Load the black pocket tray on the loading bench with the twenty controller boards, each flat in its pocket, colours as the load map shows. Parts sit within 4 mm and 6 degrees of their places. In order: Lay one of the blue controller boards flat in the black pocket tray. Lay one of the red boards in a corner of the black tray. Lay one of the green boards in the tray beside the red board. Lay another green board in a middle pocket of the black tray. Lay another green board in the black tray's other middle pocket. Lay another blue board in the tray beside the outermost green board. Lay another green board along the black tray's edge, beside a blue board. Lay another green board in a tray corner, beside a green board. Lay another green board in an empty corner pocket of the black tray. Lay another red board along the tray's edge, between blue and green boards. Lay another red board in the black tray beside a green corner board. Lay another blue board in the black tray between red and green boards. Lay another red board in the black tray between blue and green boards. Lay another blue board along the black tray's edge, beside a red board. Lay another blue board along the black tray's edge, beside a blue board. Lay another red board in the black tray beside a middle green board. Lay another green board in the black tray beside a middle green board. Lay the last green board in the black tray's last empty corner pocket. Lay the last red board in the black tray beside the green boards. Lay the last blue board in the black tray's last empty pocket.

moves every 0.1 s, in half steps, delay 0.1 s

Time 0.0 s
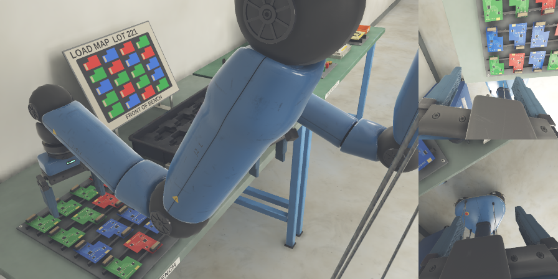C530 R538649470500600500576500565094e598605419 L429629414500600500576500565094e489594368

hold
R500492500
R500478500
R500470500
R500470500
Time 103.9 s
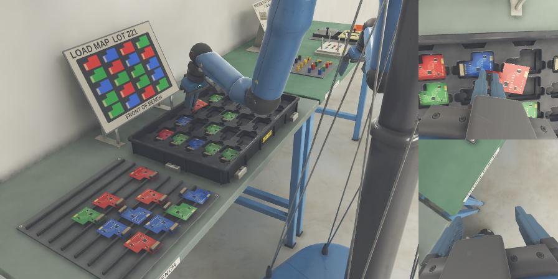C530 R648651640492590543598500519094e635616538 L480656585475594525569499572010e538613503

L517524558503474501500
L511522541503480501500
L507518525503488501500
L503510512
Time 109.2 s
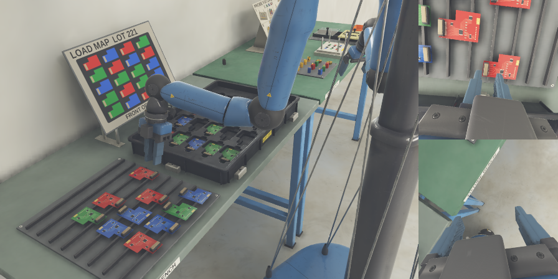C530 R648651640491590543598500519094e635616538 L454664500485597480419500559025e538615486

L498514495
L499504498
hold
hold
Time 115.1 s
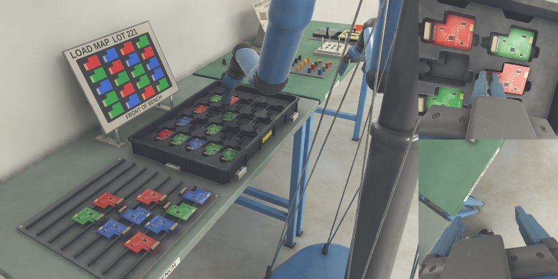C530 R648651640492590543598500519094e635616538 L513667613471594520554499584010e545606522

L498510501488500488507
hold
hold
hold
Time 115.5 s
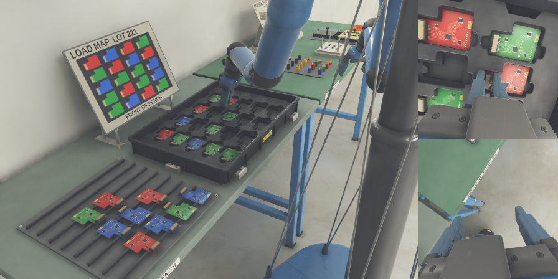C530 R648652640492590543598500519094e635616538 L513669613478597514554500584017e543603527

hold
hold
hold
L500484500
L498468495500502500508
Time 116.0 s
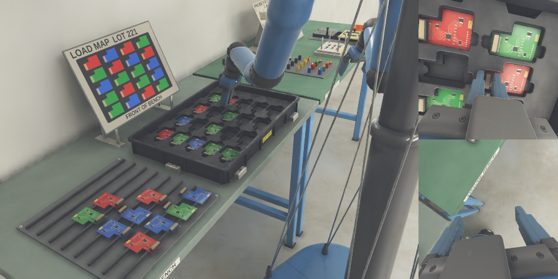C530 R648651640492590543598500519094e635616538 L513669613478597514554500584017e543603527

L486462473500508500500
L474462450500514500500
L462468427500520500500
L455476413500526500500
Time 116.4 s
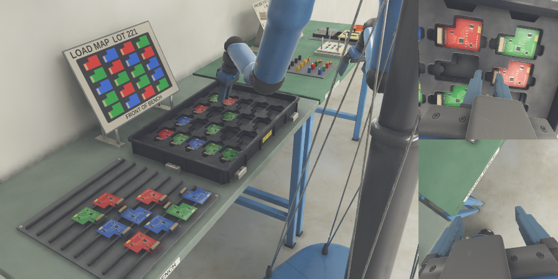C530 R648652640491590543598500519094e635616539 L510661607479597515559500581025e542607521

L453484407500528500500
L450488406500528500500
L450492406498530501500
L450494406498530501500
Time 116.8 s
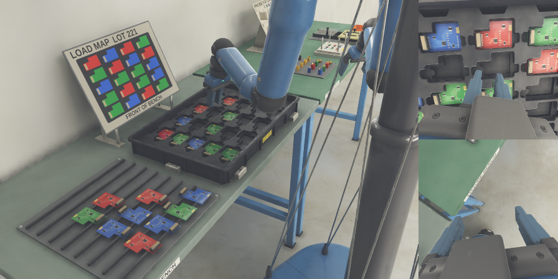C530 R648651639491590543598500519094e635616538 L500657587483597520575499567025e542613504

L452496405500528500500
L452498405500528500500
L452500405498528501500
L453500407498528501500
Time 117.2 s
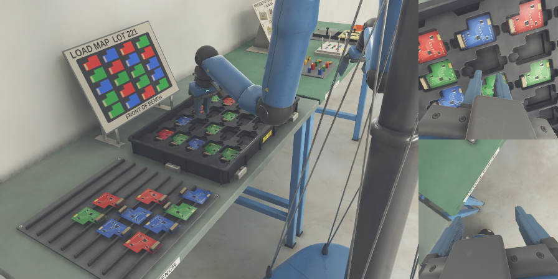C530 R648652640491590543598500519094e635616539 L489656566488597523588499548025e545616491

L453502407498528501500
L452502405498528501500
L452500405500528500500
L452500405500528500500
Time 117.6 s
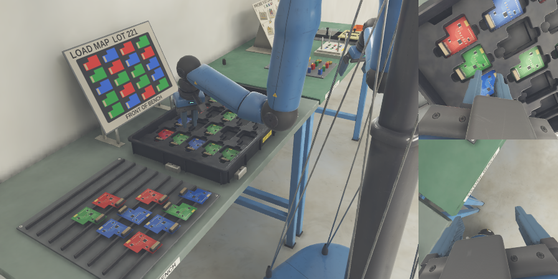C530 R648651640491590543598500519094e635616538 L479656545493597525596500528025e547616485

L452500405498528501500
L450500406498528501500
L450500406498528501500
L452500405498528501500
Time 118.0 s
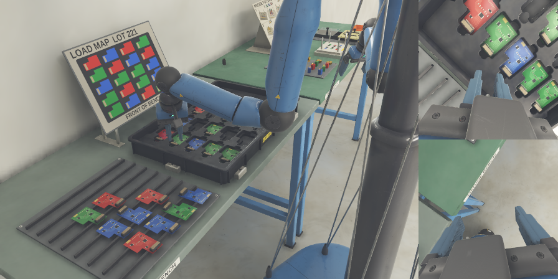C530 R648651640491590543598500519094e635616538 L469656524499596526600499506025e543616484

L451500404498528501500
L451500404498528501500
L452502405498528501500
L452504405498528501500
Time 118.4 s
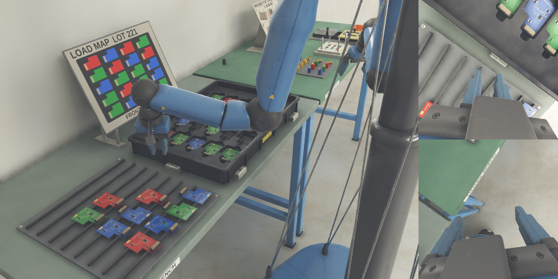C530 R648652640491590543598500519094e635616538 L458656503504596526599500485025e534615482

L451506404498528501500
L451512404498528501500
L452520405497528499500
L454526411497526499500
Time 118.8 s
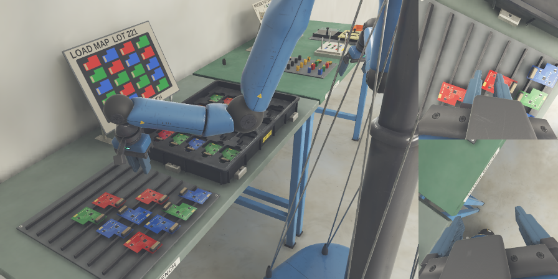C530 R648651640491590543598500519094e635616538 L448658482509596525593500464025e521611477

L461530421498522501500
L468532438498518501500
L477528458498512501500
L487522475498508501500
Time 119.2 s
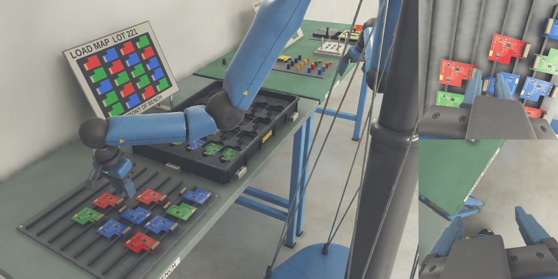C530 R648651639491590543598500519094e635616538 L439665464514596523585500448025e509605470

L494512487
hold
hold
hold
